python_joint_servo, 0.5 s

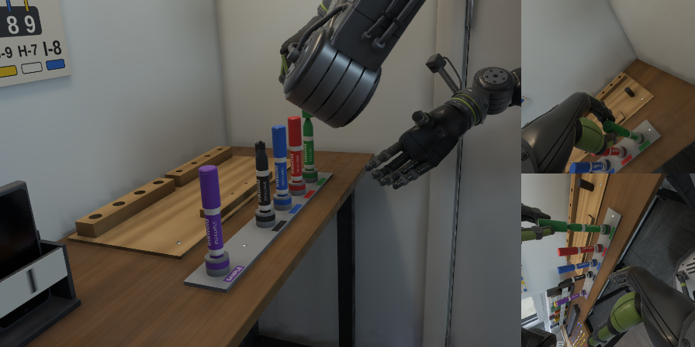R joints -22 11 -36 111 49 -38 77, 233 113 843, -6 100 8, 61 10 -79, 96, tips 15 -12 123, 21 106 124, 4 106 125, -13 107 122, -28 104 102. L joints 27 24 -49 125 1 -108 63, 410 112 910, 0 3 -100, -97 -24 -1, 14, tips 16 -33 124, 24 -62 125, 6 -61 125, -10 -43 56, -22 -42 51. Torso joints 478. Camera -161 775 1045, 70 -65 -30, -70 -71 -6
right.servo_j([-0.385, 0.190, -0.621, 1.933, 0.852, -0.656, 1.336])
right.gripper.move(0.096)
right.move_thumb(0.015, -0.012, 0.123)
right.move_index(0.021, 0.106, 0.124)
right.move_middle(0.004, 0.106, 0.125)
right.move_ring(-0.013, 0.107, 0.122)
right.move_little(-0.028, 0.104, 0.102)
left.servo_j([0.464, 0.411, -0.862, 2.179, 0.024, -1.883, 1.102])
left.gripper.move(0.014)
left.move_thumb(0.016, -0.033, 0.124)
left.move_index(0.024, -0.062, 0.125)
left.move_middle(0.006, -0.061, 0.125)
left.move_ring(-0.010, -0.043, 0.056)
left.move_little(-0.022, -0.042, 0.051)
torso.move(0.478)

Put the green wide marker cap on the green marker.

left.servo_j([0.441, 0.416, -0.874, 2.157, 0.004, -1.842, 1.112])
left.gripper.move(0.000)
left.move_thumb(0.017, -0.049, 0.118)
left.move_index(0.022, -0.053, 0.122)
left.move_middle(0.006, -0.054, 0.122)
left.move_ring(-0.010, -0.044, 0.056)
left.move_little(-0.021, -0.042, 0.051)
